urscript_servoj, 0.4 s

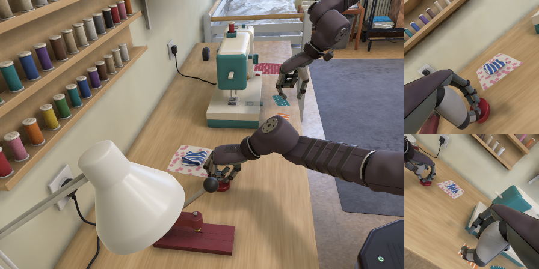R joints 27 23 33 105 114 -31 -135, 601 -180 162, 0 0 -100, 100 0 0, 16, tips 15 19 139, 15 65 140, 7 35 80, -9 32 71, -22 32 63. L joints 33 75 53 88 -140 42 77, 811 115 32, 26 -3 -97, -96 11 -26, 10, tips 15 -28 139, 24 -51 141, 6 -55 140, -9 -32 70, -22 -32 63. Torso joints 461. Camera 677 841 674, 20 -81 -55, -98 -19 -8
servoj([0.4642, 0.4004, 0.5792, 1.8356, 1.9978, -0.5497, -2.3609]) # right
rq_move(220) # right
set_thumb([0.015, 0.019, 0.139]) # right
set_index([0.015, 0.065, 0.140]) # right
set_middle([0.007, 0.035, 0.080]) # right
set_ring([-0.009, 0.032, 0.071]) # right
set_little([-0.022, 0.032, 0.063]) # right
servoj([0.5734, 1.3038, 0.9312, 1.5290, -2.4366, 0.7345, 1.3427]) # left
rq_move(232) # left
set_thumb([0.015, -0.028, 0.139]) # left
set_index([0.024, -0.051, 0.141]) # left
set_middle([0.006, -0.055, 0.140]) # left
set_ring([-0.009, -0.032, 0.070]) # left
set_little([-0.022, -0.032, 0.063]) # left
set_torso([0.461])

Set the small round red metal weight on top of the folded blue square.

servoj([0.4641, 0.4006, 0.5795, 1.8348, 1.9985, -0.5505, -2.3619]) # right
set_little([-0.022, 0.032, 0.062]) # right
servoj([0.5749, 1.3098, 0.9287, 1.5269, -2.4452, 0.7338, 1.3469]) # left
rq_move(255) # left
set_thumb([0.016, -0.047, 0.133]) # left
set_index([0.022, -0.043, 0.137]) # left
set_middle([0.005, -0.043, 0.135]) # left
set_ring([-0.009, -0.033, 0.064]) # left
set_little([-0.022, -0.033, 0.058]) # left
